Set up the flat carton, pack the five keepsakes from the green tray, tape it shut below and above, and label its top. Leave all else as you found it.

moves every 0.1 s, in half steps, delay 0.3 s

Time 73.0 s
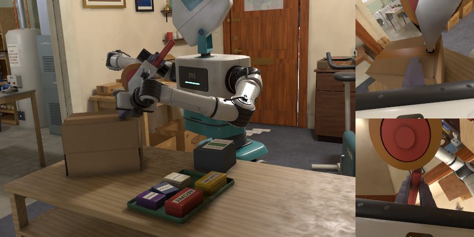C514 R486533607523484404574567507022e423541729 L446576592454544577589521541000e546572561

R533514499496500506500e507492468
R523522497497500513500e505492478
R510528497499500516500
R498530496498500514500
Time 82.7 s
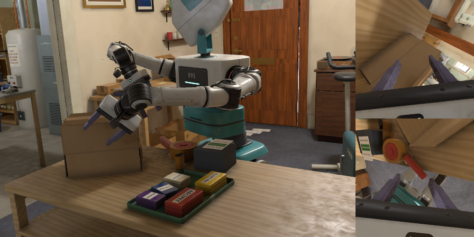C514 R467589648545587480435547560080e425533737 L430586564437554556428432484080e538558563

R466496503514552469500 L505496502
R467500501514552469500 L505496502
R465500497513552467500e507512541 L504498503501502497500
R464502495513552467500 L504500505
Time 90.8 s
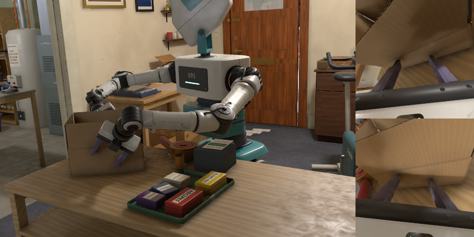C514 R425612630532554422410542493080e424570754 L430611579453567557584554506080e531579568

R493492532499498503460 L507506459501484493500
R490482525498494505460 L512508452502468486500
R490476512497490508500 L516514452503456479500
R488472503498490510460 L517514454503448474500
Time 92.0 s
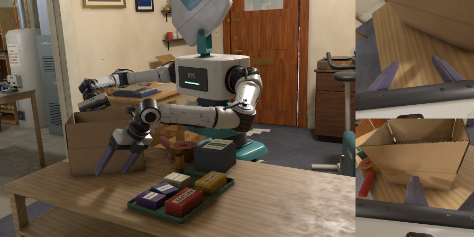C514 R419599636536555425407527475000e424567756 L440616553446582518559522578097e550576560

R487472502493490508500 L536494447511440490500
R486474503492490506500 L539492448509440491500
R486472503492490506500 L541492447510440493500
R485472505490490507500 L542492446509440496500
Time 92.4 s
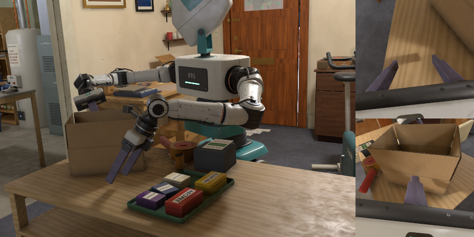C514 R417594637539553425408521468000e424566754 L447616542448585502524512596097e554574559

R483472506490490507500 L545492447509440496500
R483472506490490507500 L546490448508440498500
R482468504487490506500 L548490448506438499500
R481468507486490507500 L550490448506440499500
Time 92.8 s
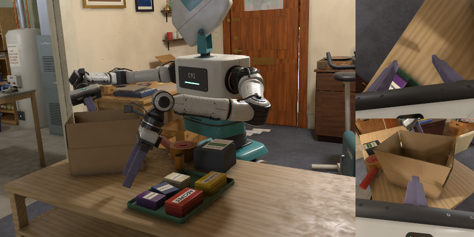C514 R413587638542550424410513458000e423566752 L458614528456588484473504596097e559571558

R480468510486490507500 L550492451504442500500
R480470510487490506500 L550492456503444501500
R484476508491494504500 L540494467503458501500
R490484507494496501500 L527496478501472502500
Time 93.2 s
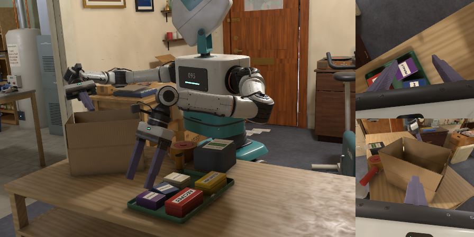C514 R409580640546544423413503450000e422566750 L469612517467590470432500574097e562569557

R495492503496498502500 L514496487501484502500
L503498496500496500500
R500500500500500500500
hold
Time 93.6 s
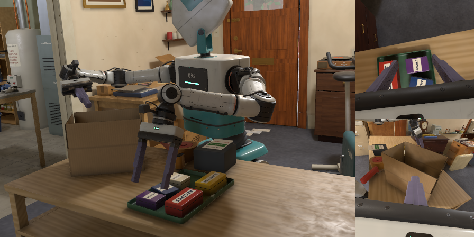C514 R406576641548541423415499447000e422565748 L476610512474590464417498556097e563569557

L499504503
L497524508500502500500
L497544513500504500500
L498550510
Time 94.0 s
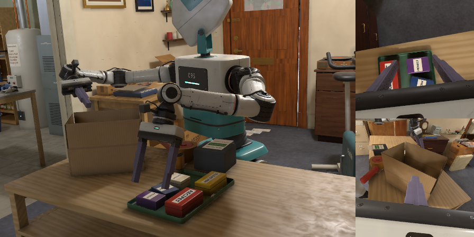C514 R406576641548541423415498447000e422565748 L476611512474590464417498556097e562569557

L500544504
L500528500
hold
hold
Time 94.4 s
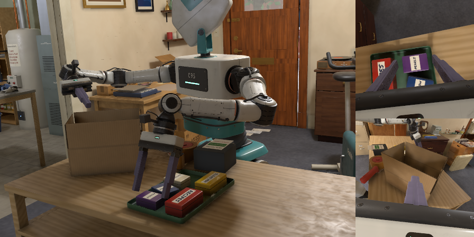C514 R406576641548541423415498447000e422565748 L475620514474590464418499557097e564572558

L500502500502500499472
hold
hold
hold
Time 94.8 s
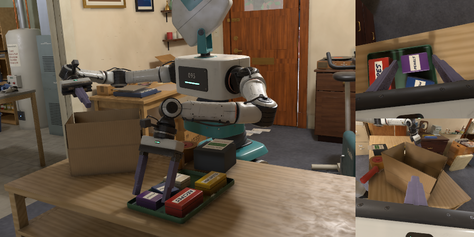C514 R406576641548541423415498447000e422565748 L475621514473590464418498557097e564573558

hold
hold
hold
L500500500500500500494
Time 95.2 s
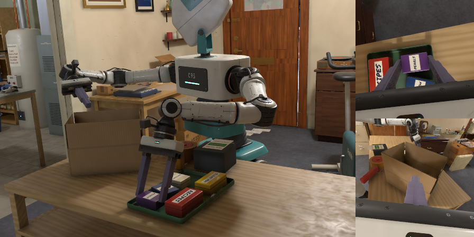C514 R406576641548541423415498447000e422565748 L475622514474590465418498557073e564573558

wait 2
L500470500
L496438506500502500500
L477418527500508500500e483466497
L458414550500514500500
L441420567502520499500
L430428579502524499500
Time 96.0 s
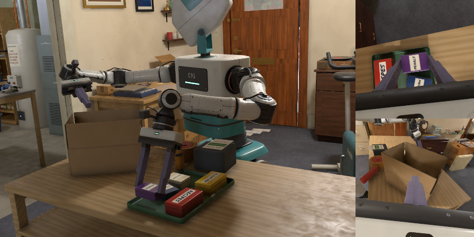C514 R406576641548541423415498447000e422565748 L475613515473590465419498558073e563570557

L425432584500526500500
L425432584500526500500
L425434584502526499500
L426438585502526499500
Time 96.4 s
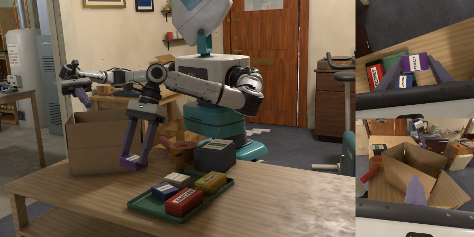C514 R406576641548541423415498447000e422565748 L461595530468590471429498571073e553563558

L426444590500526500500
L424448591499528503500
L425452592501528502500
L426456594501528502500
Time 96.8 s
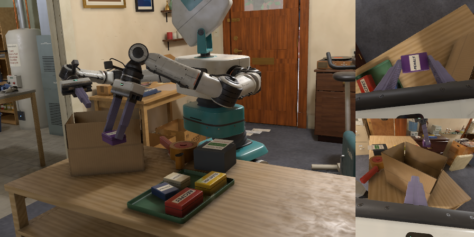C514 R406576641548541423415498447000e422565748 L442580552463591479447498585073e533554565

L424464600499528503500
L423474602498526501500
L424486604499526503500
L427498605499528503500
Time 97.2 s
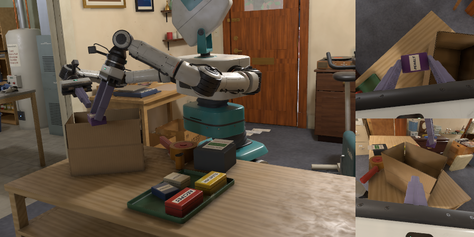C514 R406576641548541423415498447000e422565748 L425570574459590488467498594073e518546576

L435524594499526503500
L446552576499520503500
L468584540499510503500
L490606512501504502500
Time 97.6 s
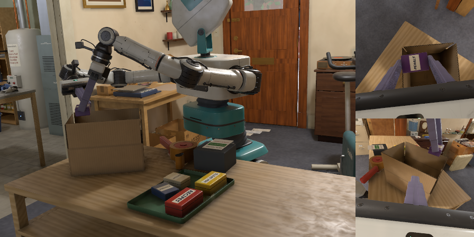C514 R406576641548541423415498447000e422565748 L409570597457590496487498599073e505543591

L501612497
L502608499
L501600502
L500590500
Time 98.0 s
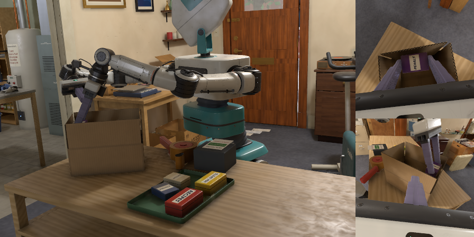C514 R406576641548541423415498447000e422565748 L405589602456590498492499600073e504552591

L501582497
L500572500
L500552500
L500530500
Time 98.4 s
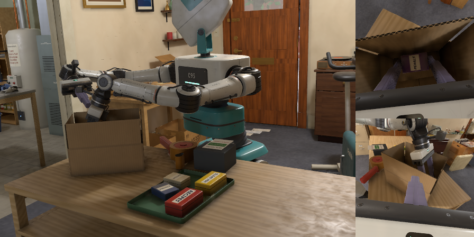C514 R406576641548541423415498447000e422565748 L405613602456590498492498600073e506567587

L502514499
hold
hold
L500502500500500500514
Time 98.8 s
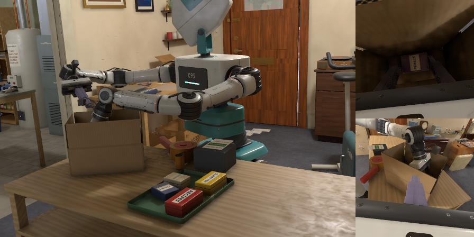C514 R406576641548541423415498447000e422565748 L405621602456590498492498600073e507571587

L500502500500500500510
hold
hold
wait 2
L500494500
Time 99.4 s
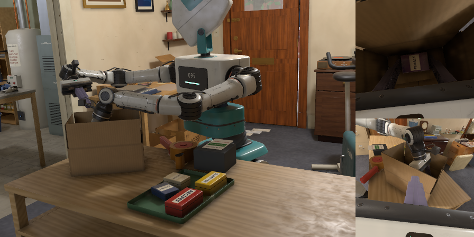C514 R406576641548541423415498447000e422565748 L405621602456590498492498600087e507571587

L500470500
L498440501
L498416501
L500400500e489454510
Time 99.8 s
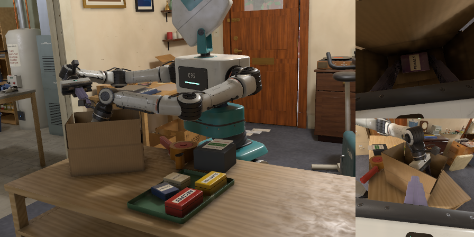C514 R406576641548541423415498447000e422565748 L405620602456590498492498600083e507570586

L502386499
L501380502
L500378500
L506384495501494497485
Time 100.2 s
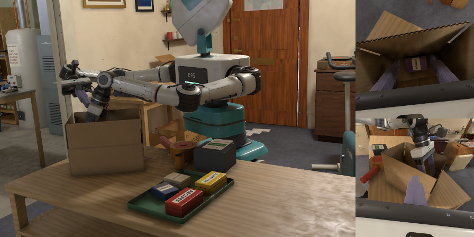C514 R406576641548541423415498447000e422565748 L405603602456590498492498600083e506563587

L534414470504478494500
L563450442508460489500
L580484423510448488500
L586506420512444488500
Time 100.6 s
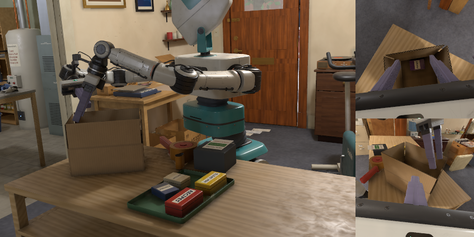C514 R406576641548541423415498447000e422565748 L406574601457590497488497599083e504544592

L586518422512442488500
L586524425510440488500
L581530425508440489500e549496458
L577534426508440489500e553486463
